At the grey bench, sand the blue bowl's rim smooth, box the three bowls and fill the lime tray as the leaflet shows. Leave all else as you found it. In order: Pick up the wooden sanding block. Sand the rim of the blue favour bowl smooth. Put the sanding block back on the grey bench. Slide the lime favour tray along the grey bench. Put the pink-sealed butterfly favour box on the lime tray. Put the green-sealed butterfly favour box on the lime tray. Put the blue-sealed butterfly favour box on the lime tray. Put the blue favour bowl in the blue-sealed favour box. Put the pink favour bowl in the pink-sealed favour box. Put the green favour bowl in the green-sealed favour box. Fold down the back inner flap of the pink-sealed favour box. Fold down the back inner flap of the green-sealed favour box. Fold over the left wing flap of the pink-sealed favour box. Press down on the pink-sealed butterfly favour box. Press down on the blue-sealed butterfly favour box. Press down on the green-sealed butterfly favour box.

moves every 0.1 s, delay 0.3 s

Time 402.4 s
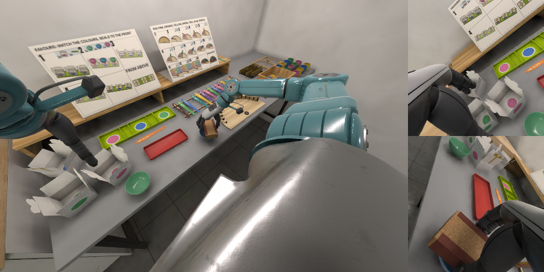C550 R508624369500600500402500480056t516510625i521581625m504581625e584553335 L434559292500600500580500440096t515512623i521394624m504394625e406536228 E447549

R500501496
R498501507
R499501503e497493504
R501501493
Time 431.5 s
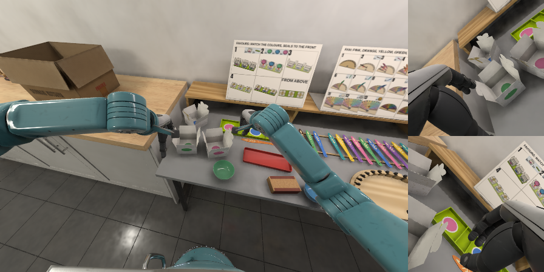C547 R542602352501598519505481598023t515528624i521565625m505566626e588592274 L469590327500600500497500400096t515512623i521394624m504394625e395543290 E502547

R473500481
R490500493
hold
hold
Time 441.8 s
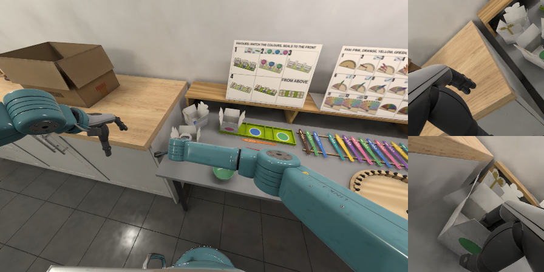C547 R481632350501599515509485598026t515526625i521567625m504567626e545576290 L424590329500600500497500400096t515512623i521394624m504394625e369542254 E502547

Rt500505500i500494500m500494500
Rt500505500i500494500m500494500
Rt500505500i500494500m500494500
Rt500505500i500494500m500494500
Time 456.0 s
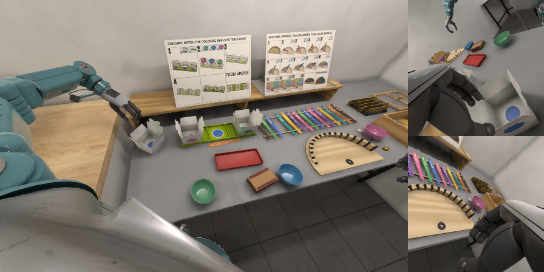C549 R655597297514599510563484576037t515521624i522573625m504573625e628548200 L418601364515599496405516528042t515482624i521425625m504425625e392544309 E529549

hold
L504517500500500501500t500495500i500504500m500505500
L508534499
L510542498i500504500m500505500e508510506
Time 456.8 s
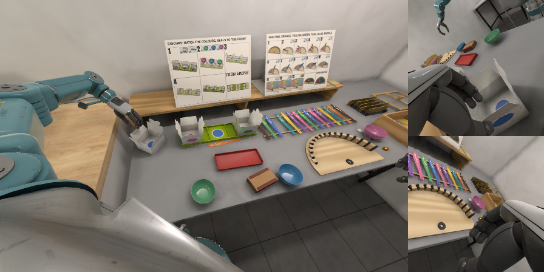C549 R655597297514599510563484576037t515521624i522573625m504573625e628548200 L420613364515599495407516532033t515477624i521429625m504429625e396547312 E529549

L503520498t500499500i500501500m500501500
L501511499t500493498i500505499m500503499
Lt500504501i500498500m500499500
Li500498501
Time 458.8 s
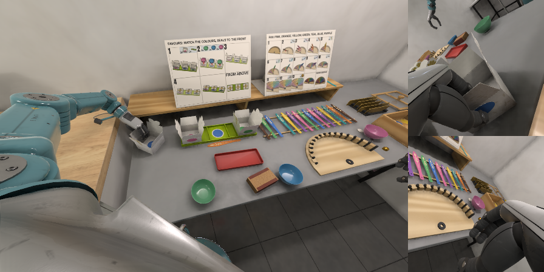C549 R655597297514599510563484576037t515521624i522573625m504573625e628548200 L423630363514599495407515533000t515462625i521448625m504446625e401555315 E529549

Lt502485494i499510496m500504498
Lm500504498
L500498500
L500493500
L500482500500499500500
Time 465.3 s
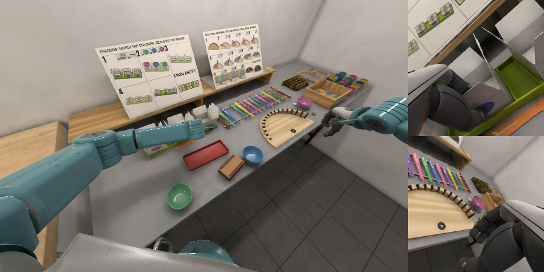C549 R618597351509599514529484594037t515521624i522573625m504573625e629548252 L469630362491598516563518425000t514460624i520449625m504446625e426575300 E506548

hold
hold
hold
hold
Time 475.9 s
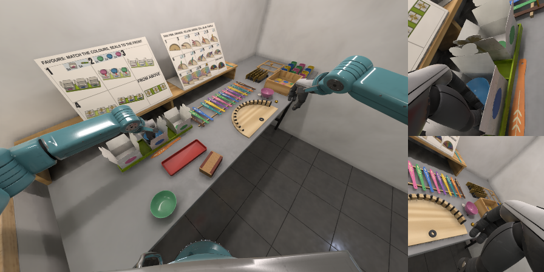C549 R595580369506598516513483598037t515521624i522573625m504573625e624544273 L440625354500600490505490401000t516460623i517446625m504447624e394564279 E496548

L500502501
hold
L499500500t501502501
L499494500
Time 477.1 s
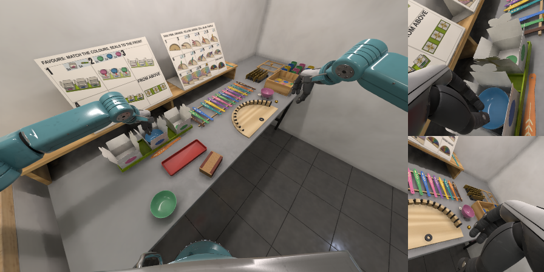C549 R595575369506599516513484598037t515521624i522573625m504573625e624542274 L440608354500600497506497400006t516464624i518443625m504443624e391559278 E496548

L500491500
hold
hold
hold
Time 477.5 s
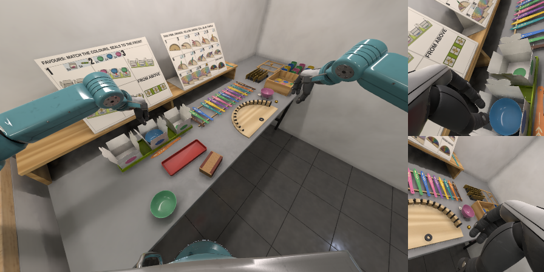C549 R595575369506599516513484598037t515521624i522573625m504573625e624542274 L440594354500600500506500400008t515465624i520441625m504442625e389553278 E496548

B500499503
B501495510
B503490520
B505486530
R501501501 B506481540
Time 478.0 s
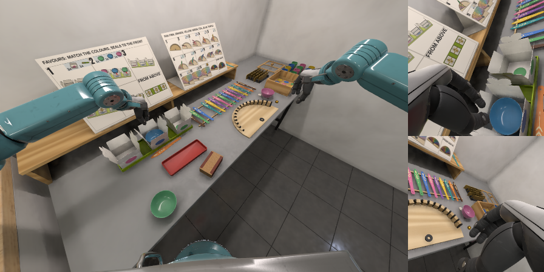C549 R595575369506599516513484598037t515521624i522573625m504573625e624542274 L440594354500600500506500400008t515465624i521441625m504442625e389553279 E496548

B507477549
B509474557
B511471564
B512468569
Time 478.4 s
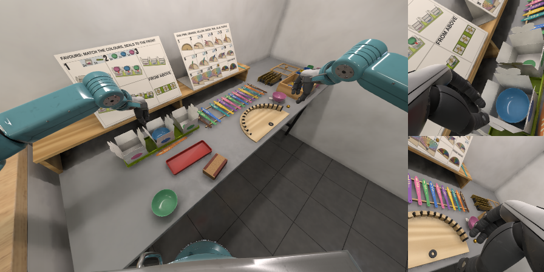C549 R595575369506599516513484598037t515521624i522573625m504573625e624542271 L440594354500600500506500400008t515465624i521441625m504441625e389553280 E496548

B512465574
B512464577
B513464578
B513464578
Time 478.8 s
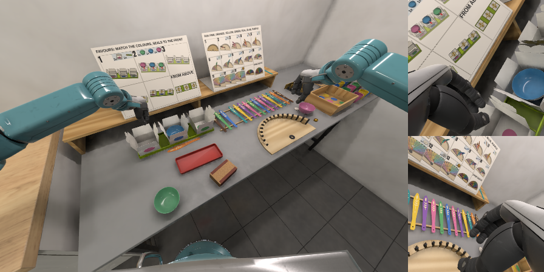C549 R595575369506599516513484598037t515521624i522573625m504573625e624542270 L440594354500600500506500400008t515465624i521441625m504441625e389553281 E496548

B513465578
B513466575
B512467571
B510470565
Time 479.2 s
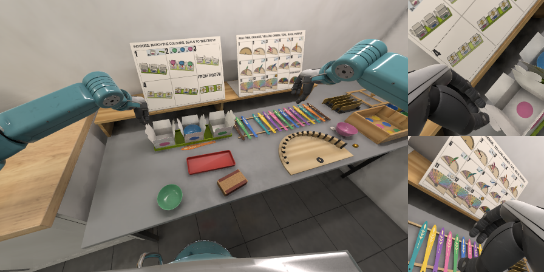C549 R595575369506599515513484598037t515521624i522573625m504573625e624542270 L440594354500600500506500400008t515465624i521441625m504441625e389553281 E496548

B509473558
B508476551
B507480543
B505485533
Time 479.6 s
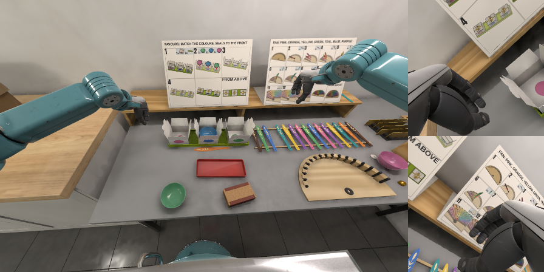C549 R595575369506599515513484598037t515521624i522573625m504573625e623542271 L440594354500600500506500400008t515465624i521441625m504441625e389553280 E496548

B503490523
B502494513
hold
hold
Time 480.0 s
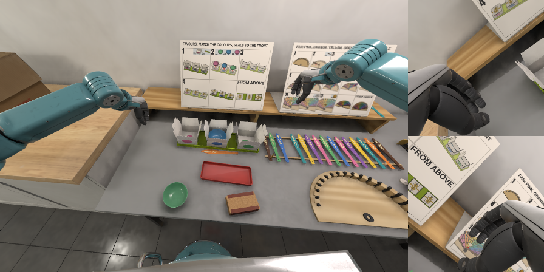C549 R595575369506599515513484598037t515521624i522573625m504573625e624542273 L440594354500600500506500400008t515465624i521441625m504441625e389553279 E496548

hold
hold
hold
hold
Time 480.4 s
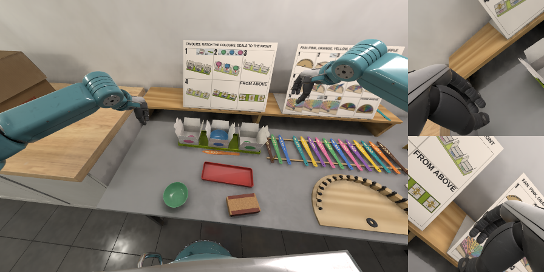C549 R595575369506599516513484598037t515521624i522573625m504573625e624542274 L440594354500600500506500400008t515465624i521441625m504441625e389553278 E496548

E493500
E471500
E438500
E407500
E390500
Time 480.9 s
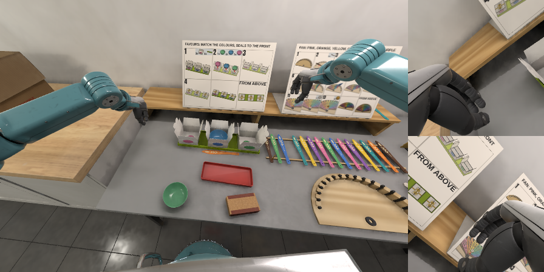C549 R593575370506599516511484598037t515521624i522573625m504573625e623542276 L438594353500600500508500400008t515465624i521441625m504441625e388553276 E495548

E391500
E412500
E446500
hold
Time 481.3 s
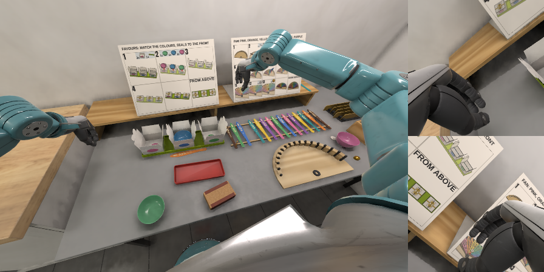C549 R543575392501599517480484597037t515521624i522573625m504573625e602542312 L402594327500600500539500408008t515465624i521441625m504441625e379553238 E477548

hold
hold
hold
hold
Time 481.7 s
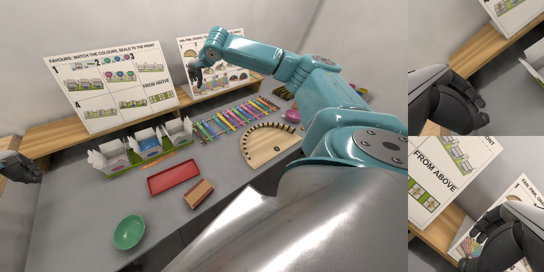C549 R492575398496599516451484586037t515521624i522573625m504573625e572542339 L377594292500600500565500424008t515465624i521441625m504441625e382553201 E459548

hold
R521505501499504500500t500503500i499498500m500497500
R542510501499507500500t500505500i499496500m500495500
R552512501498509500500m500495500
R551512501498509501500t500504500i500496500m500495500
R550513502498509501500t500501500i500499500m500499500
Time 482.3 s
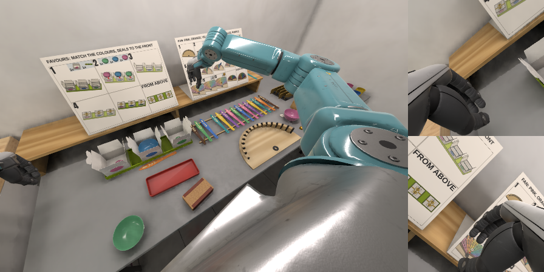C549 R492575397496599516451484586037t515521624i522573625m504573625e574542339 L377594292500600500565500424008t515465624i521441625m504441625e382553200 E459548

R551513502498509500500t501509498i500494499m500497499
R551512502498509500500t500501500i500499500m500499500
R551512502498509500500t500509498i500494499m500496499
R551513501498509500500t499498501i500501501m500500501
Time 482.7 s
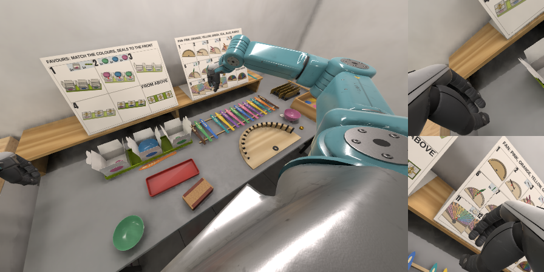C549 R513580398497599515463485592027t515526624i521568625m504567625e589542331 L377594292500600500565500424008t515465624i521441625m504441625e382553200 E459548

R551513501498509500500t500503500i500498500m500499500
R551512502498509500500t500496501i500502500m500502500
R551512502498509500500i500501500m500501500
R551513502498509500500
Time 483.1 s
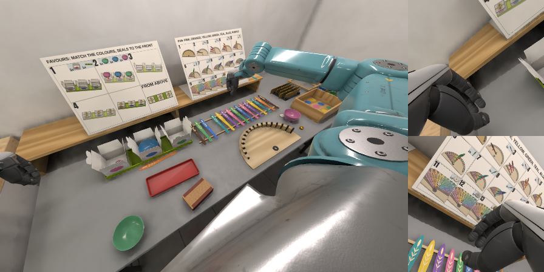C549 R537586398498599512477488597017t516532623i521563625m504564625e600539322 L377594292500600500565500424008t515465624i521441625m504441625e382553200 E459548

R550513501498508500500e513496483
R551512501498508500500e511499485
R551512502498509500500e509496486
R551512502498509500500e507496489
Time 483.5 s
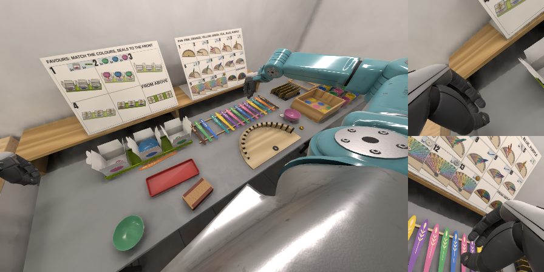C549 R559592399499600509490491599022t515529624i521565625m504566625e607535314 L377594292500600500565500424008t515465624i521441625m504441625e382553200 E459548

R550513502498509500500
R550512502498509500500
R551513501498509500500
R551512501499509500500
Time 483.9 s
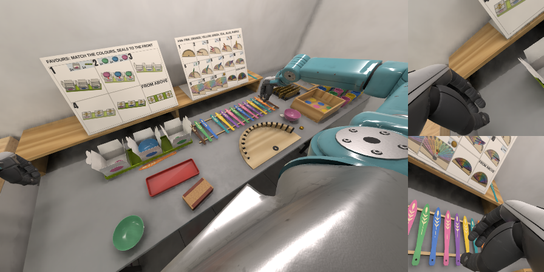C549 R580597399500600506502494600022t515529624i521565625m504566625e611534308 L377594292500600500565500424008t515465624i521441625m504441625e382553200 E459548

R551512502499509500500
R551512502498509500500
R550513502498509500500
R550512502498509500500
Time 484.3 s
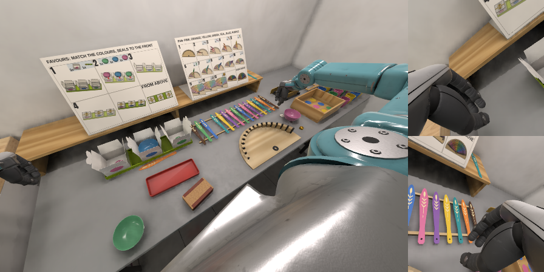C549 R599602400500600504514496599022t515529624i521565625m504566625e612533306 L377594292500600500565500424008t515465624i521441625m504441625e382553200 E459548

R548511502499508500500
R530507501500505500500
R511503500
R501500500
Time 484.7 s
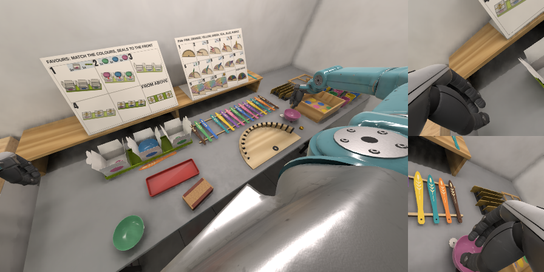C549 R623607400500600500528500596022t515529624i521565625m504566625e611535309 L377594292500600500565500424008t515465624i521441625m504441625e382553200 E459548

hold
hold
R500517498t500502500m500499500
R500534496499501499500t500506499i500497499m500498499
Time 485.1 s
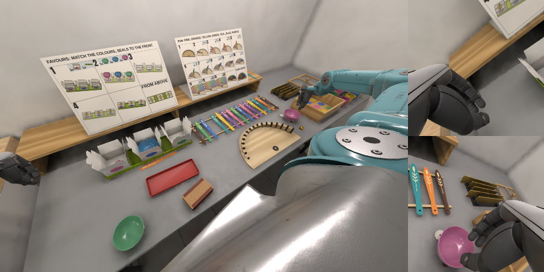C549 R631609400500600500532500595022t515529624i521565625m504566625e609537311 L377594292500600500565500424008t515465624i521441625m504441625e382553200 E459548

R500540496t500501500i500499500m500499500
R500537497t500498500
R501529498
R501520499
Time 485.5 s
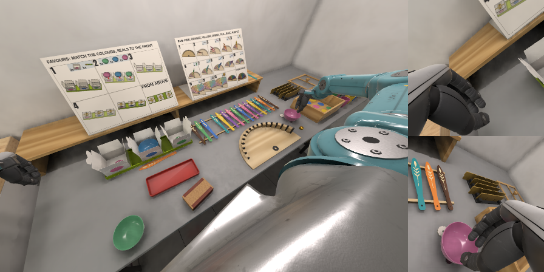C549 R631616399500600500533500594019t515531624i521565625m504565625e608538313 L377594292500600500565500424008t515465624i521441625m504441625e382553201 E459548

R501510500
hold
hold
hold
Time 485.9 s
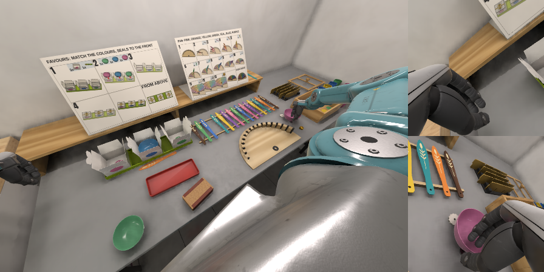C549 R631628398501600500533500594021t515529624i521564625m504565625e604543318 L377594292500600500565500424008t515465624i521441625m504441625e382553200 E459548

Rt500504500i500496500m500495500
hold
Ri500496500m500495500
Rt500503500i500496500m500495500
Rt500503500i500496500m500495500
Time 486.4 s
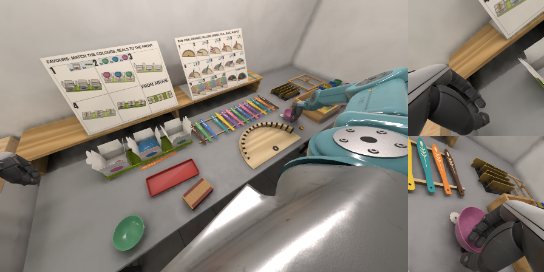C549 R631629399501600500533500594019t515529624i521564625m504563625e603543318 L377594292500600500565500424008t515465624i521441625m504441625e382553200 E459548

Rt500503500i500495500m500495500
Rt500503500i500495500m500495500
Rt500503500i500495500m500495500
Rt499504500i500495500m501500500
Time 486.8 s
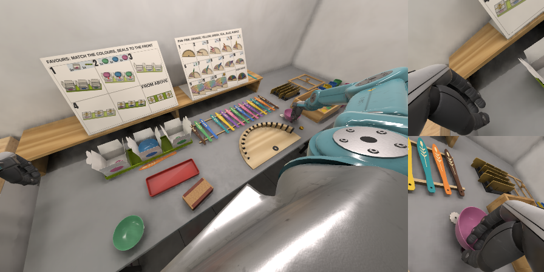C549 R631629399501600500533500594009t516534624i521558625m504557625e603543318 L377594292500600500565500424008t515465624i521441625m504441625e382553200 E459548

Rt500504499i500497499m501498499
Rt501513495i499492496m501495497
Rt502522490i499487493m500491495
R500498500t503523490i499485493m500490495
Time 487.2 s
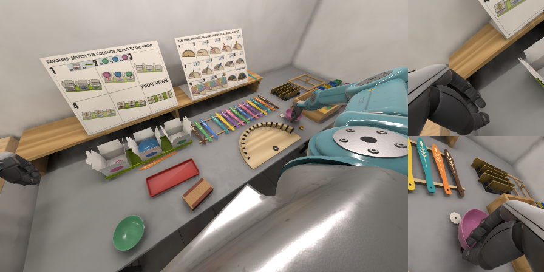C549 R631629399501600500533500594002t516536624i521553626m504553626e603543318 L377594292500600500565500424008t515465624i521441625m504441625e382553200 E459548

R499493500t502523490
R499484499
R499473499
R495464498500498501500
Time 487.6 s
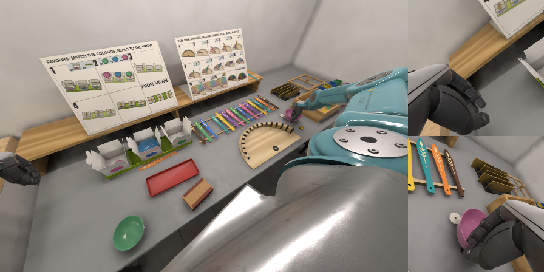C549 R631629399501600500533500594000t516538623i521552625m504552625e603543318 L377594292500600500565500424008t515465624i521441625m504441625e382553200 E459548

R486459495500496501500e518485475
R477457492500493500500e518486474
R470457490500491500500
R465460489500490500500
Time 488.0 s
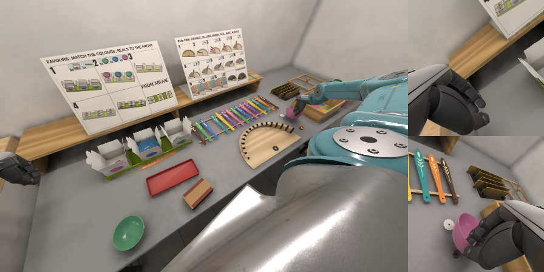C549 R630619398500600500532500595000t516539623i522552625m504552626e608539313 L377594292500600500565500424008t515465624i521441625m504441625e382553200 E459548

R461463487500490500500
R457469486499489500500
R453478484499489501500
R449489483499489501500
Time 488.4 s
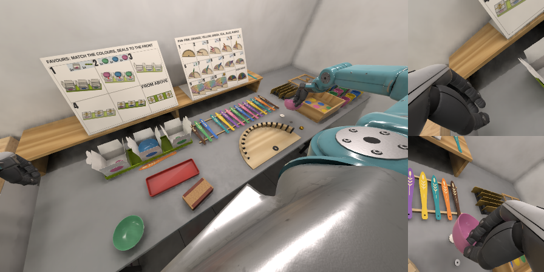C549 R619601395501600500521500598000t516539623i522552625m504552626e614532302 L377594292500600500565500424008t515465624i521441625m504441625e382553201 E459548

R447496482499489501500e502498494
R447500482499489501500t502521491m501489494e501501498
R447501483499490501500e499501503
R447501483500490500500e498501506
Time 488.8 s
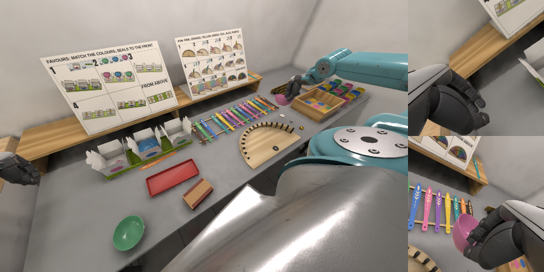C549 R600591388501600500506500600000t516539623i522552625m504552626e617528296 L377594292500600500565500424008t515465624i521441625m504441625e382553201 E459548

R447501482500490500500e497503508
R447500482500489501500
R447501482499489501500
R448500483499490500500
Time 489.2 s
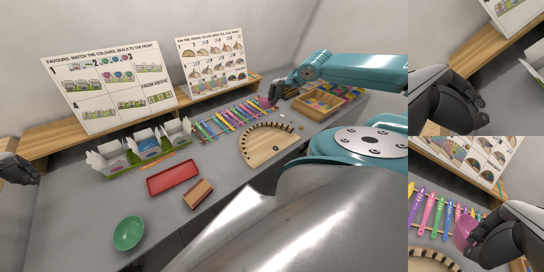C549 R577591381501600500491500600000t516539623i522552625m503552625e616528296 L377594292500600500565500424008t515465624i521441625m504441625e382553200 E459548

R447500483499490500500
R447500483500490501500
R447500482500490501500
R448500482500490501500
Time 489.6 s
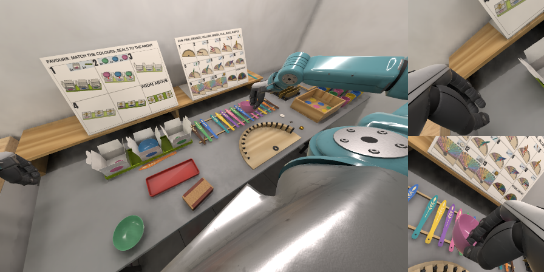C549 R555591374501600500476501597000t516539623i522552625m503552625e614530302 L377594292500600500565500424008t515465624i521441625m504441625e382553200 E459548

R448500483500490500500
R448501483499490500500
R447500482499490500500
R447500482500490501500
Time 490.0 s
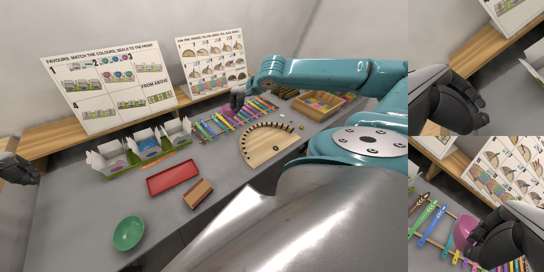C549 R533591366500600500462500593000t516539623i522552625m503552625e608534313 L377594292500600500565500424008t515465624i521441625m504441625e382553201 E459548

R447500483501490501500e463516529
R448500483500490500500e458512528
R448500483500489500500e455512525
R448500482500489500500
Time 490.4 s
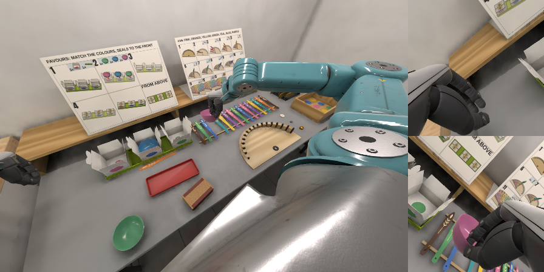C549 R510591359500600499449501586000t516539623i522552625m503552625e595541326 L377594292500600500565500424008t515465624i521441625m504441625e382553200 E459548

R448500482500490501500
R448500483500490501500
R447500483500490500500
R447500482500490500500
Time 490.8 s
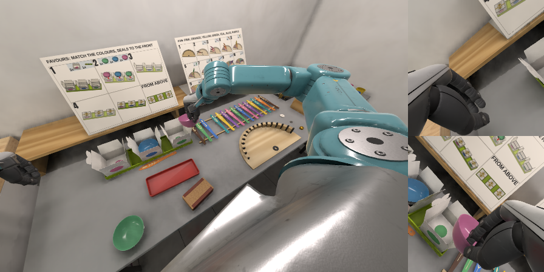C549 R488591352501600499437501577000t516539623i522552625m503552625e577547337 L377594292500600500565500424008t515465624i521441625m504441625e382553200 E459548

R448500482500490501500e449503504
R448500483500490501500e451501501
R448500483501490501500e451501498
R448500482501490501500
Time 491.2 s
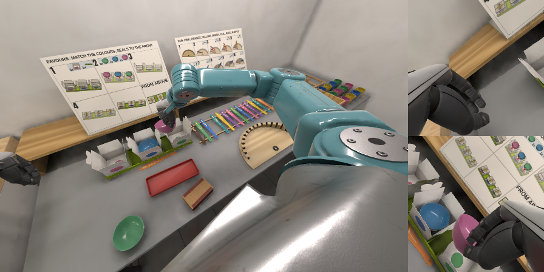C549 R466591345501600499426501567000t516539623i522552625m503552625e555551342 L377594292500600500565500424008t515465624i521441625m504441625e382553200 E459548

R448499482500490501500
R448500483500490501500i498485493
R447501483500490501500
R449506483500490500500
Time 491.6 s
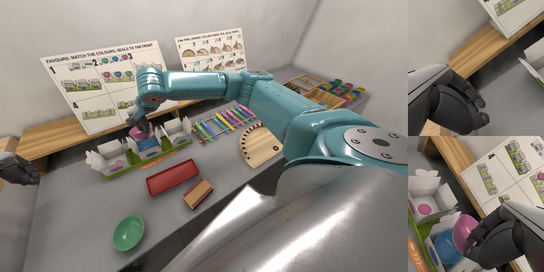C549 R444591337501600500417501556000t516539623i522552625m503552625e535552341 L377594292500600500565500424008t515465624i521441625m504441625e382553200 E459548

R452514484500490501500
R464515488500492501500e471502483
R483509495501496501500
hold
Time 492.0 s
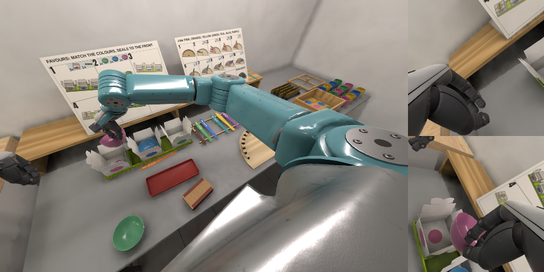C549 R422592330501600499410501543000t517538624i525550624m503552625e514552335 L377594292500600500565500424008t515465624i521441625m504441625e382553200 E459548

Rt502523490i494486492m501488493
hold
R500503500
R502513499500499500500i499486493
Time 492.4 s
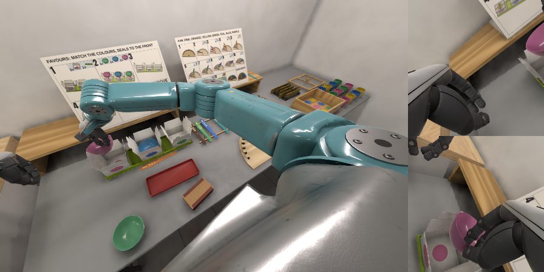C549 R412596327501600500407501536000t517538624i526549624m503552625e506553330 L377594292500600500565500424008t515465624i521441625m504441625e382553201 E459548

R504526499500498501500
R503539500
R501545500
R500542499499500498500
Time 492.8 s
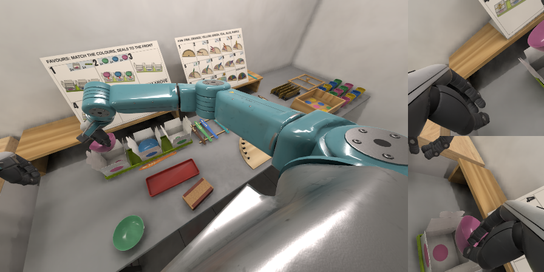C549 R412598327500600500407500536000t516538623i520551624m502549624e507554330 L377594292500600500565500424008t515465624i521441625m504441625e382553201 E459548

R499534500499500497500
R499525501499500496500
R499519500498500496500
R500516501498500495500
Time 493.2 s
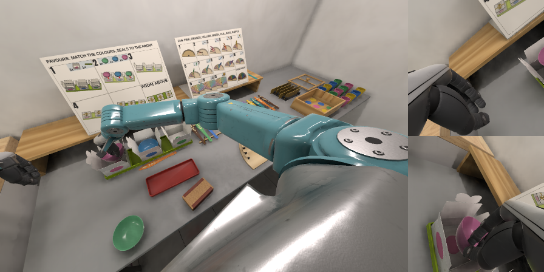C549 R413615327501600499406501535000t516538623i519552624m502549624e508563328 L377594292500600500565500424008t515465624i521441625m504441625e382553200 E459548

R500515500498500495500t501523490
R501511501
hold
Rt501522491i500486494
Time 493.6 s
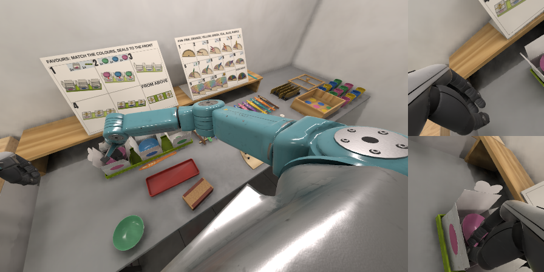C549 R413624327507600497406507534000t517538623i519551624m502549624e505566325 L377594292500600500565500424008t515465624i521441625m504441625e382553201 E459548

hold
hold
Rt501522491i503488495 E509500
E532500
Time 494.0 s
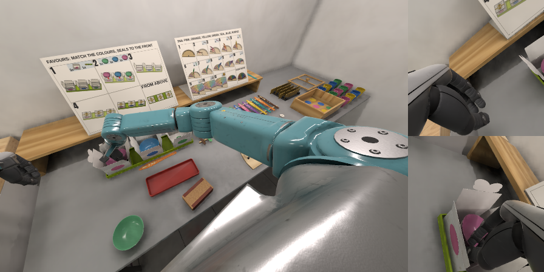C549 R413625327509600496407510534000t516538623i518551624m502549624e503566324 L377594292500600500565500424008t515465624i521441625m504441625e382553201 E459548

E566500
Rt500523490i499486493m503492496 E597500
E615500
Rt499523490m502493496 E615500
